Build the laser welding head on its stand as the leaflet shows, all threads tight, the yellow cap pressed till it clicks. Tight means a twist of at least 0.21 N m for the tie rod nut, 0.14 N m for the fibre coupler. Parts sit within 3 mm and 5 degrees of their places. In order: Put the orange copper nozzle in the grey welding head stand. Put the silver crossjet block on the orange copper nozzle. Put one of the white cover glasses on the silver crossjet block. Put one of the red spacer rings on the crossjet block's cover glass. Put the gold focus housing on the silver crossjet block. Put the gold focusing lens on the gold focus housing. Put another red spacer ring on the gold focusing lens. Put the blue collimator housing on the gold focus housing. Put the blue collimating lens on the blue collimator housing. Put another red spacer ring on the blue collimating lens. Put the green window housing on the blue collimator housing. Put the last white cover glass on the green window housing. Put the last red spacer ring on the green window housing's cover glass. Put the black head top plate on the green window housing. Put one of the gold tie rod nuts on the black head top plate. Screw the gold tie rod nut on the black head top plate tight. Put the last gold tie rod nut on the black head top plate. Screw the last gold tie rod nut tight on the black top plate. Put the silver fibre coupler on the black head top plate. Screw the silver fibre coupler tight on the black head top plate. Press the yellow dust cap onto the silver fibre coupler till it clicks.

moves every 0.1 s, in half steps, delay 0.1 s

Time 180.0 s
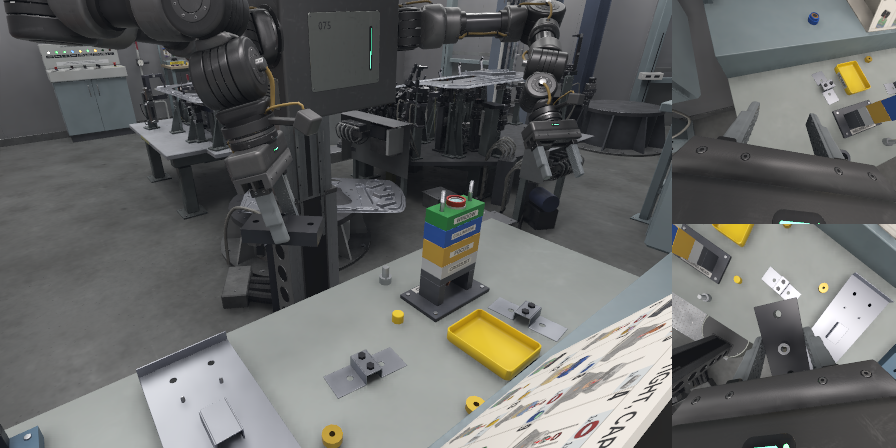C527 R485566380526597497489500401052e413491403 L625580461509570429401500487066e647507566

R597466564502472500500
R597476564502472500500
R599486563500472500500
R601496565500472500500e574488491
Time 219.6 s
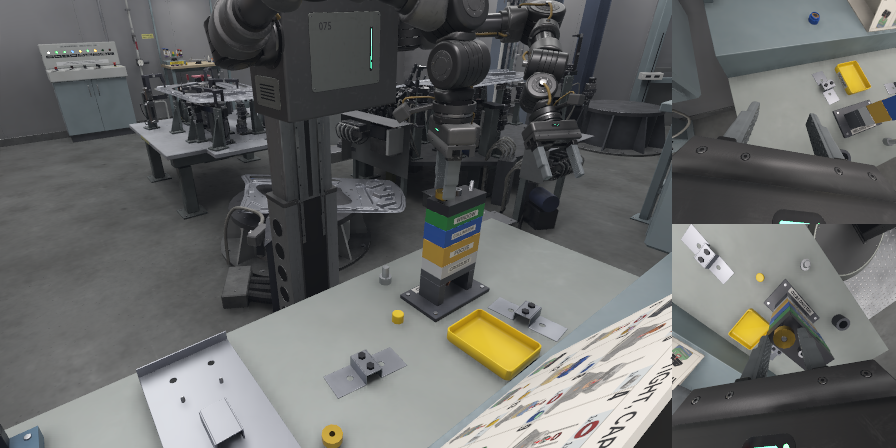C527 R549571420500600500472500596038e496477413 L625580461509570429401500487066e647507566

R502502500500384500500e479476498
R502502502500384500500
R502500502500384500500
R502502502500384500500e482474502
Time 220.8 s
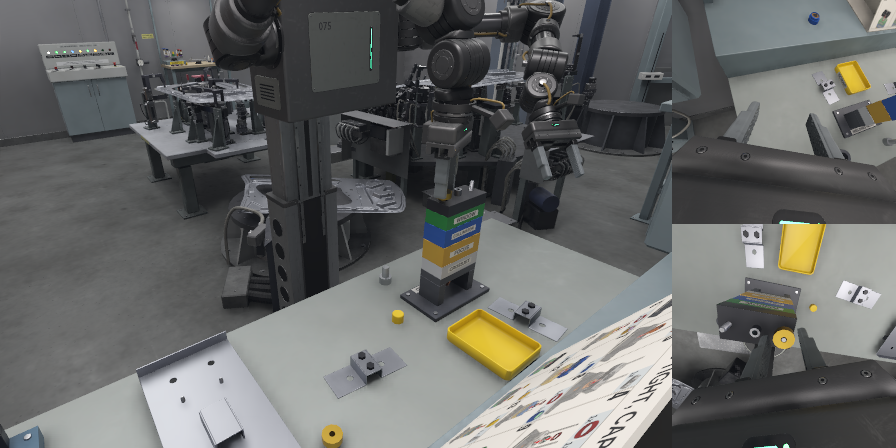C527 R548571420500600500458500409038e498470417 L626580461509570429401500487066e647507566

R502500502500386500500
R502500502500382500500e476498485
R502502502500384500500
R502504500500384500500e476506481
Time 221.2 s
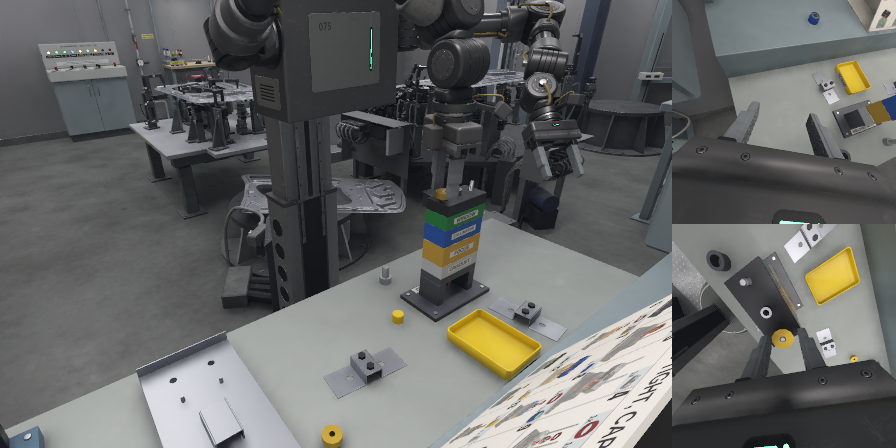C527 R548571420500600500540500409038e498470417 L626580461509570429401500487066e647507566

R502504500500384500500
R504506501500382500500e476508483
R504508501500384500500
R502512502500392500478
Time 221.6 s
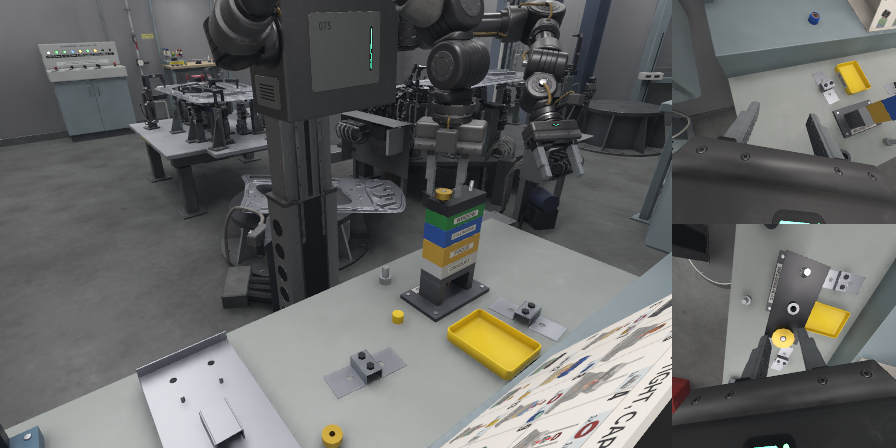C527 R548572420500600500595500470038e498470417 L626580461509570429401500487066e647507566

R502508502498430500500
hold
R504502501500496500500
R504502501500508500500
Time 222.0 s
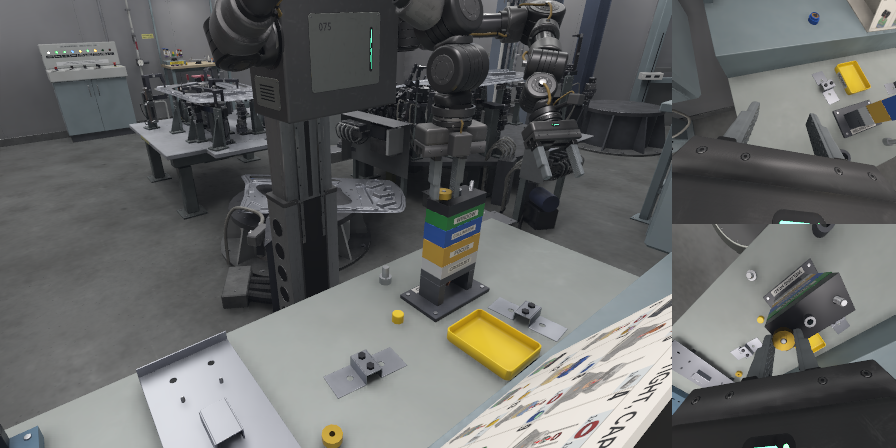C527 R548573420500600499598500521028e499469418 L625580461509570429401500487066e647507566

R504502501500550500500
R504500501500596500500
R504500501500620500500
R505500503500624500500
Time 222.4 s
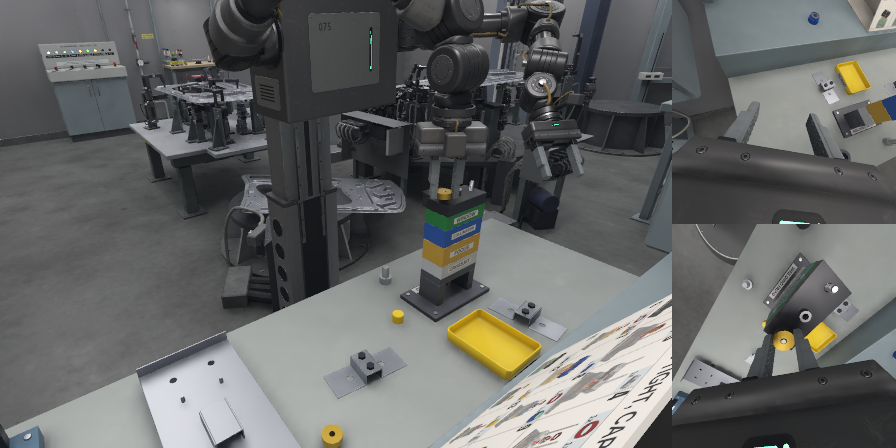C527 R548573420500600500599500487027e498471417 L625580461509570429401500487066e647507566

R505500503500624498500
R507502503500624498500
R506502501500624498500e470524472
R506502501500624498500
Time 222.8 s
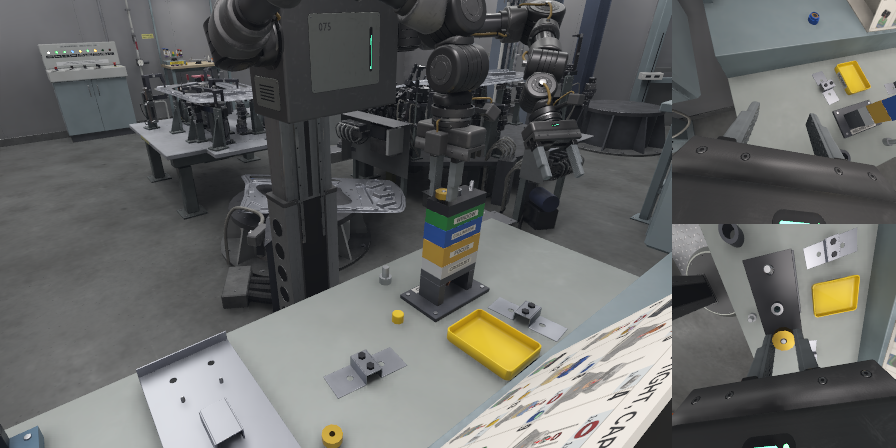C527 R548573420499600500552500415027e497477413 L625580461509570429401500487066e647507566

R506502501500626498500
R506502501500624498500
R506502499500626498500e471514479
R506502499500624498500e477502486
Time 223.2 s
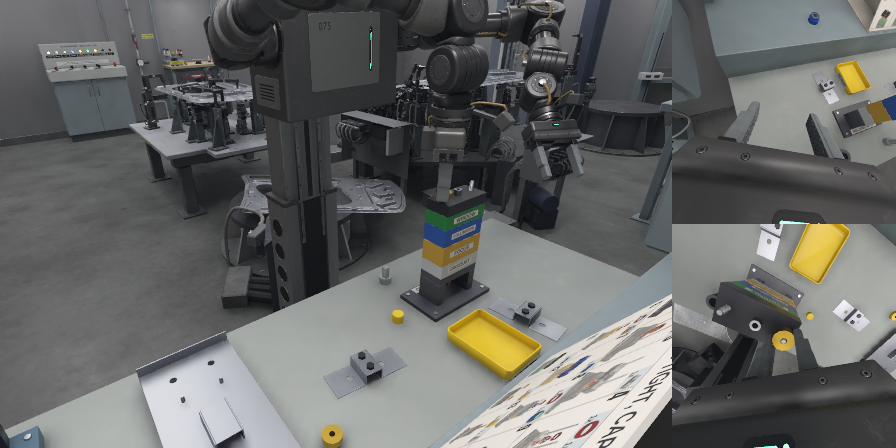C527 R548573420500600500466500406027e496482411 L625580461509570429401500487066e647507566

R506502499498624500500
R506502499498626500500e477496488
R505502497500626500500
R505502497500624500500e475498487
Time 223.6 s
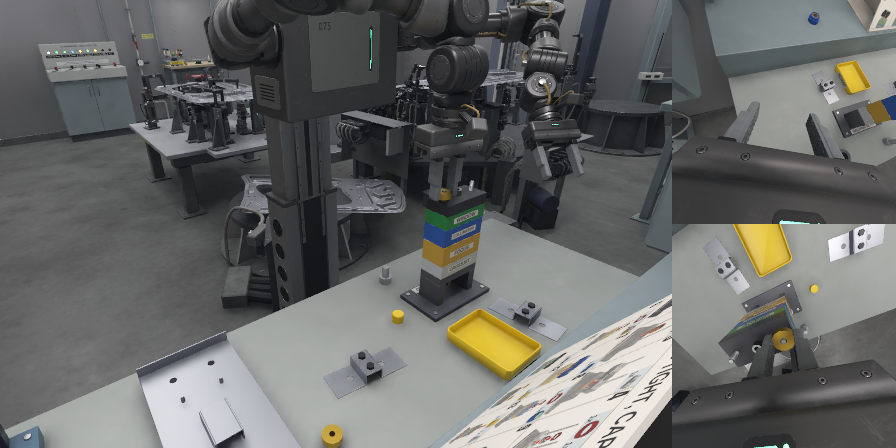C527 R548573420500600500405500468027e496482411 L625580461509570429401500487066e647507566

R505502497498624500500e475498487
R504502497498624500500e474502485
R504502497498626500500e475498487
R504502497500624500500
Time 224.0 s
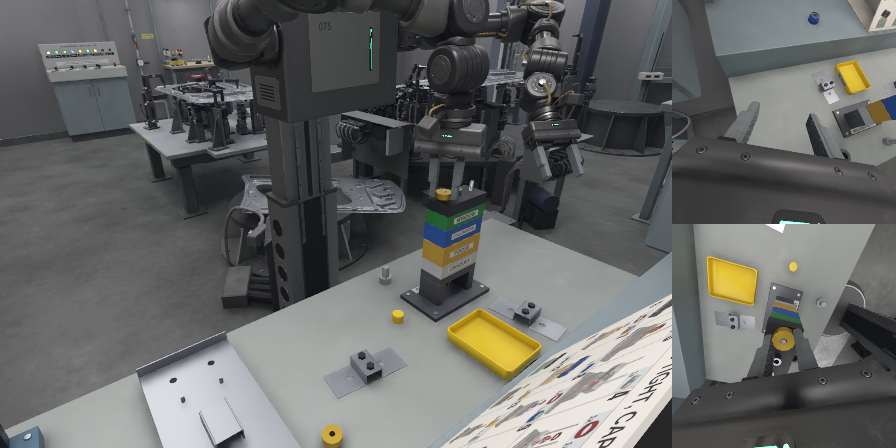C527 R548573420500600500416500554027e496483410 L625580461509570429401500487066e647507566

R502502498500624500500e475496487
R502502498500624500500
R502502498500624500500e474502485
R502502500500618500500e475498487
